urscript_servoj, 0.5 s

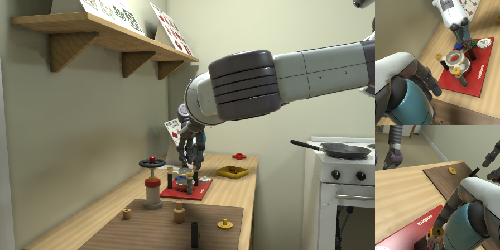R joints 91 35 -86 62 118 -86 -104, 754 -198 112, 1 2 -100, -59 81 1, 5, tips 23 40 152, 24 75 155, 9 56 78. L joints 95 45 -91 112 57 -54 38, 677 48 190, 0 0 -100, -80 60 0, 49, tips 21 -23 153, 30 -93 155, 6 -93 154. Torso joints 521. Base. Camera 281 1089 457, 37 -92 -12, -93 -37 -1
servoj([1.5868, 0.6055, -1.5006, 1.0884, 2.0599, -1.4973, -1.8078]) # right
rq_move(243) # right
set_thumb([0.023, 0.040, 0.152]) # right
set_index([0.024, 0.075, 0.155]) # right
set_middle([0.009, 0.056, 0.078]) # right
servoj([1.6643, 0.7911, -1.5847, 1.9540, 0.9983, -0.9360, 0.6698]) # left
rq_move(150) # left
set_thumb([0.021, -0.023, 0.153]) # left
set_index([0.030, -0.093, 0.155]) # left
set_middle([0.006, -0.093, 0.154]) # left
set_torso([0.521])
set_base([0.000, 0.000, 0.0000])

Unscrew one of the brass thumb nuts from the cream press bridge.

servoj([1.6304, 0.5014, -1.5540, 0.9771, 2.0058, -1.7132, -2.1122]) # right
rq_move(255) # right
set_thumb([0.022, 0.050, 0.150]) # right
set_index([0.026, 0.064, 0.151]) # right
set_middle([0.008, 0.056, 0.078]) # right
servoj([1.6650, 0.7926, -1.5839, 1.9553, 0.9989, -0.9355, 0.6695]) # left
rq_move(149) # left
set_thumb([0.022, -0.023, 0.153]) # left
set_index([0.030, -0.092, 0.154]) # left
set_middle([0.006, -0.092, 0.154]) # left
set_base([0.000, 0.000, 0.0003])
